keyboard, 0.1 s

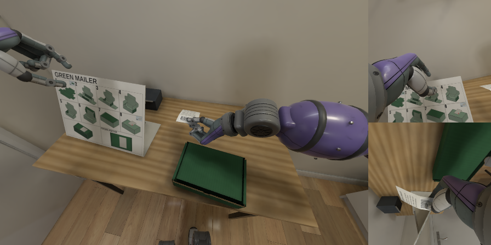R 19 334 283, -78 12 61, -11 94 -33, 0, tips 15 41 124, 17 50 125, 6 45 63, -10 43 55. L -294 149 281, 42 82 39, -1 44 -90, 22, tips 15 -21 124, 15 -72 125, 7 -44 75, -10 -40 66. Base. Head 0 50. Camera 1309, 0 77 64, 100 0 0

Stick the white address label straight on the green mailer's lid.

B -26 -9 -0.9
